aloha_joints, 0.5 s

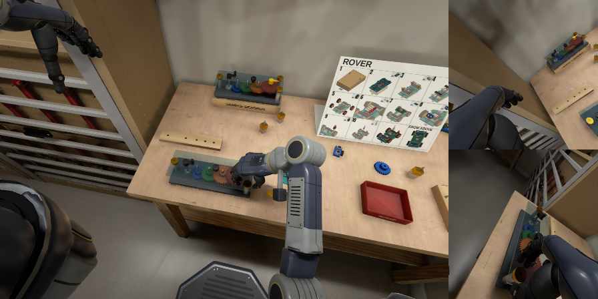R joints -53 21 45 96 20 -98 -67, 403 7 82, 0 -1 -100, 15 99 -1, 36, tips 15 21 125, 24 73 125, 6 72 125, -10 40 66, -21 39 60. L joints 70 80 -31 105 75 -115 18, 406 374 433, 0 0 -100, -100 0 0, 96, tips 15 12 123, 21 -106 124, 4 -106 125, -13 -107 122, -28 -104 102. Torso joints 654. Base. Head 12 55. Camera 104 17 685, 56 12 -82, 21 -98 0
[1.221, 1.395, -0.543, 1.835, 1.304, -2.013, 0.312, 1.00, 0.015, 0.012, 0.123, 0.021, -0.106, 0.124, 0.004, -0.106, 0.125, -0.013, -0.107, 0.122, -0.028, -0.104, 0.102, -0.934, 0.364, 0.784, 1.671, 0.356, -1.713, -1.171, 0.38, 0.015, 0.021, 0.125, 0.024, 0.073, 0.125, 0.006, 0.072, 0.125, -0.010, 0.040, 0.066, -0.021, 0.039, 0.060, 0.654, 0.000, 0.000, 0.000, 0.209, 0.961]

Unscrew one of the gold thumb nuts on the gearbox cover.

[1.220, 1.394, -0.545, 1.832, 1.301, -2.011, 0.309, 1.00, 0.015, 0.012, 0.123, 0.021, -0.106, 0.124, 0.004, -0.106, 0.125, -0.013, -0.107, 0.122, -0.028, -0.104, 0.102, -1.285, 0.111, 0.748, 1.887, -0.102, -1.325, 0.032, 0.38, 0.015, 0.022, 0.125, 0.024, 0.073, 0.125, 0.006, 0.072, 0.125, -0.010, 0.040, 0.066, -0.021, 0.039, 0.060, 0.654, 0.000, 0.000, 0.000, 0.208, 0.959]
